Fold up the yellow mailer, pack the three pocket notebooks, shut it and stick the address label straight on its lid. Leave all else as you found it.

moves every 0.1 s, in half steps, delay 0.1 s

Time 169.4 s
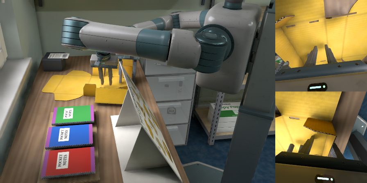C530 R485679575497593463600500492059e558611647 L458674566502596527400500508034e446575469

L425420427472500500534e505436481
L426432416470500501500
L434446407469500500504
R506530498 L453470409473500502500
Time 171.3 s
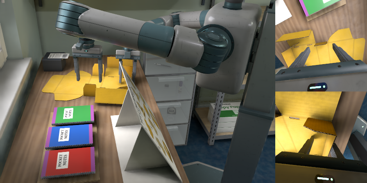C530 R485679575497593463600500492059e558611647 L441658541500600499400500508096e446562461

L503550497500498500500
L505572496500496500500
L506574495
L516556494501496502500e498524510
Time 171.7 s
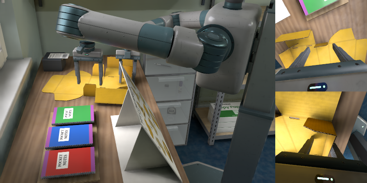C530 R485679575497593463600500492059e558611647 L441664541500600499400500507096e446565462

L527530496501498502503
L533500496
L532480497500500500493
L535468495
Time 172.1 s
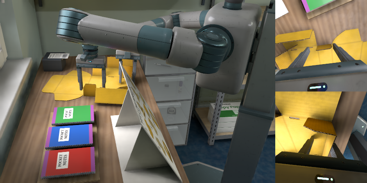C530 R485679575497593463600500492059e558611647 L445670540499600500400499506099e445567463

L544462497500500497495
L556462495
L566466498499500496492
L570476497
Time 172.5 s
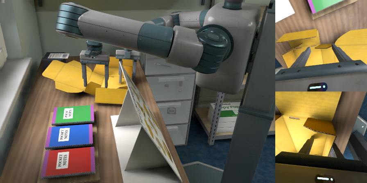C530 R485679575497593463600500492059e558611647 L450664540498600500400498505090e446562462

L570486497499500496493
L567498497
L564506496499500496495
L559512496e501500514
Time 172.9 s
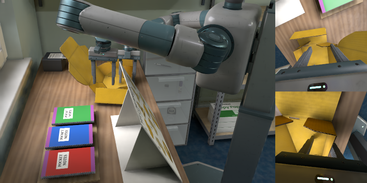C530 R485679575497593463600500492059e558611647 L460661539498600500400498505078e447559462

L553516495e502502519
L543522496
R506526501501500492503 L534526498
R504510507501498494500 L523522499
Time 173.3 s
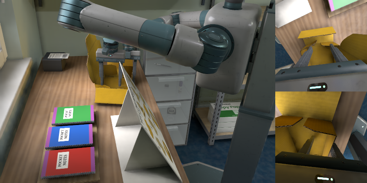C530 R485679575497593463600500492059e558611647 L468662539498600500400498505074e447558465

R503488516502496499500 L517522499
R500460526502496499500
R501432533
R500398534500496500500
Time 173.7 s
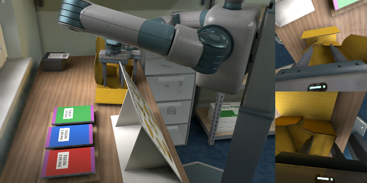C530 R486676577497593463600501494062e559609649 L470664539498600500400498505073e448558466

R499382540498494501506
R494384546498480507500
R490400547497466515513
R486424545495452522500
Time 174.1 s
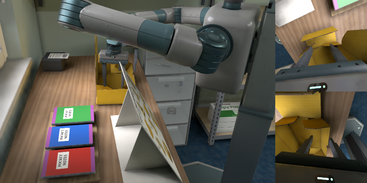C530 R485661583497593463600502497068e561602651 L470664539498600500400498505073e448558466

R484446544495446525507
R485458541493442526500e507488505
R483464540493442526506e503488503
R482468538494442528500e501494502
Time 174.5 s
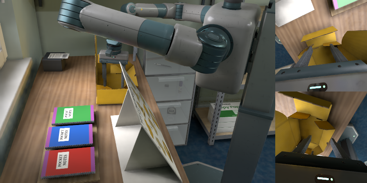C530 R483651590496591459596515523082e563598653 L470664539498600500400498505073e448558466

R482472535494442528507
R481474537494442531500
R482478535494444531506
R481484534494446534500
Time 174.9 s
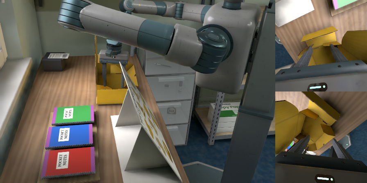C530 R480646597496589454581530551095e563598653 L470664539498600500400498505073e448558466

R483488532494446536507
R481492531494446536500
R479494531492448538506
R479496531492448538500
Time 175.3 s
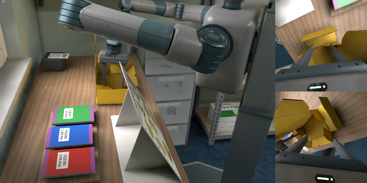C530 R478644602493586450555545570108e564599653 L470664539498600500400498505073e448558466

R480498529492450538504
R482498525494456534500
R485500520496464527500
R489498512497476518500
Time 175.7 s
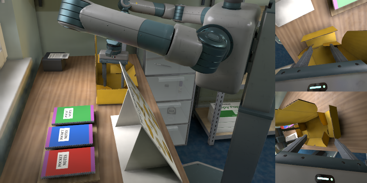C530 R474644607491582444524557579118e564602652 L470664539498600500400498505073e448558466

R494498505
hold
hold
hold
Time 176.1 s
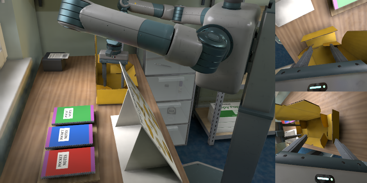C530 R473644609491581442512559580118e563603652 L470664539498600500400498505073e448558466

hold
R499500498508510494500
R499502498514520486505
R497502497519530476500
R497502497524538470500
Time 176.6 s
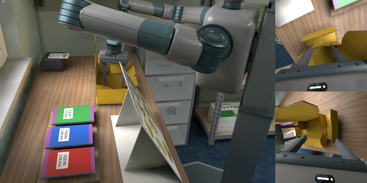C530 R473644609491583445519555581123e563602652 L470664539498600500400498505073e448558466

R497502497527542467500
R496504498529546466500e461458488
R497506497529548466500
R498506494529550466500
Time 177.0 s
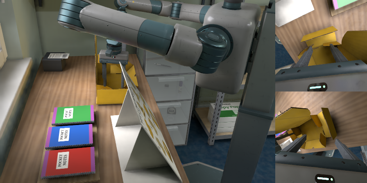C530 R472645609496591459546538580123e558597651 L470664539498600500400498505073e448558466

R498510488527552470500
R497514484524554475504
R496520480522558479500
R499522477520560483500
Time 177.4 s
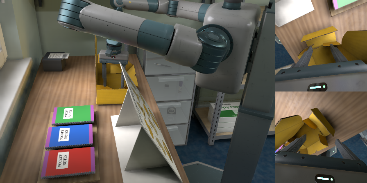C530 R472647608502596473572518567127e553593648 L470664539498600500400498505073e448558466

R498524476519560485500
R498524476519560485500
R497524474519560485500
R498524473520560486500
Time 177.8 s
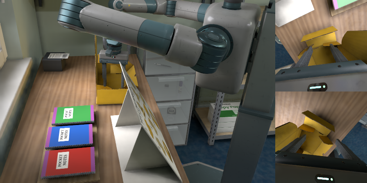C530 R471651604503598483592503538127e548592646 L470664539498600500400498505073e448558466

R500522474518554488500
R499516480515544490500
R500510487
R501504494505514496500
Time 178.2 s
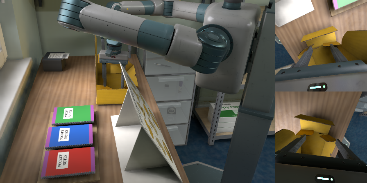C530 R471654601506599490599496515127e545592644 L470664539498600500400498505073e448558466

R500500497502506499500
hold
hold
hold
R500516497
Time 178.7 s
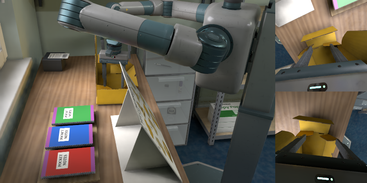C530 R471655600506599491599495510127e543592643 L470664539498600500400498505073e448558466

R499534498
R499546498499500498500
R499544498499500498495
R497532500
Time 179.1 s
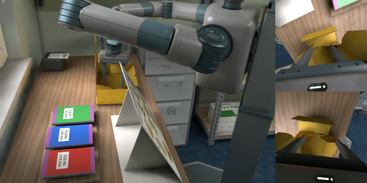C530 R471659600507599491599494510127e543594643 L470664539498600500400498506073e448558466

R497522497502500499500
R505510496502504499500 L502512490498504494500
R515508493500510500500 L503512487498508494500
R528508490500516500500 L501512486498514494500
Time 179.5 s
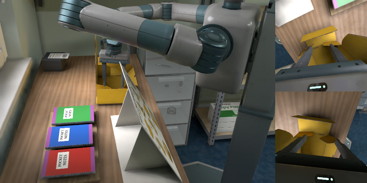C530 R471662600508599491599493510122e543596642 L470664539497600501400497506074e448558466

R541508490500520500500 L500512484499518496500
R549508488502522499500 L499510486497520497500
R552508488500522497500 L497510487497522497500
R553508485500522497500 L497510487497522497500
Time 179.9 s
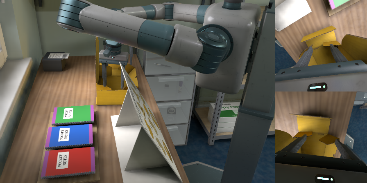C530 R475662599505599490600495501123e547596644 L470664538498600501401498515073e447559464

R551508484499522496500 L498510488499522496500
R547506485500522497500 L498510488499520496500
R541506484500518497500 L498510491499518496500
R530506489500512497500
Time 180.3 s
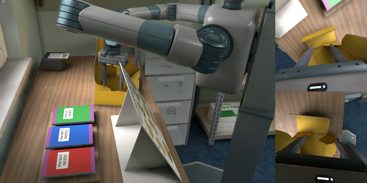C530 R482662596504599489599495489123e552597647 L469664536498600500404498527073e447559463

hold
L502500496
R509504498499502496500 L503490497
L508472501
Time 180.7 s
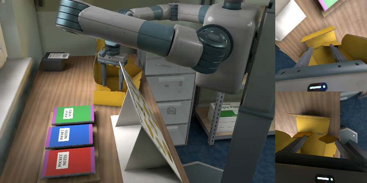C530 R485663595503599490599495484123e554598648 L469664536498600500405498532073e447559462

R507504499499502496490 L515456503e508472506
R503504500 L516448507
R498504501499500493500 L515450509
R490504503 L509466505
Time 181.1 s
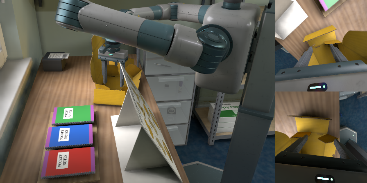C530 R485662595504599489598494483113e554598649 L471659536499600500405499532073e448556462

R484506503499500496488
R481506502
R481510502501500502488 L503498500
R481510502504500507500
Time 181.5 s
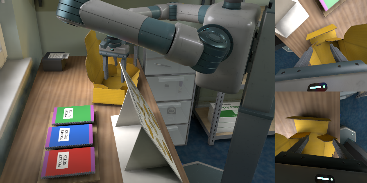C530 R483662596507599488598491484101e552597647 L472655537500600500405500532073e448553462

R481514502503502513488
R484516503503502516500 L500500500
R487520503503502516491
hold
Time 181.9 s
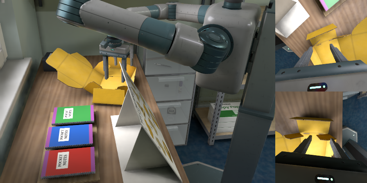C530 R480662596504599489598494483078e551597647 L472654537500600500405500532073e448553463

hold
hold
hold
hold
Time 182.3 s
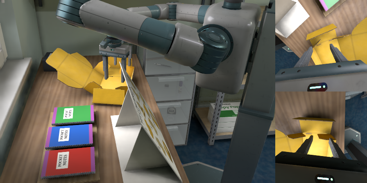C530 R479662596500599490598498483068e551597647 L472655537500600500405500532073e448553462

hold
L503498500
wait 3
L502508475500472500492
L503520451500450500484
L507538445500450500500
